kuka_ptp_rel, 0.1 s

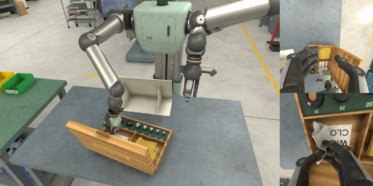R joints 91 10 -128 79 -64 1 74, 561 -149 95, 5 -23 -97, 7 97 -23, 0, tips 0 -11 144, 23 -1 145, 0 6 148, -23 -4 144. L joints 133 52 -119 129 -74 10 -15, 475 248 387, 25 0 -97, 97 0 25, 44, tips 0 31 145, 23 -30 146, 0 -30 146, -23 -30 147. Torso joints 909. Base. Camera 1157 325 919, -72 -33 -61, -37 93 -7

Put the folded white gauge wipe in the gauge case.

R: PTP_REL {A1 -0.72, A2 -1.29, A3 -0.17, A4 -1.36, A5 -0.36, A6 -0.02, A7 0.21}
L: GRIP(44.1)
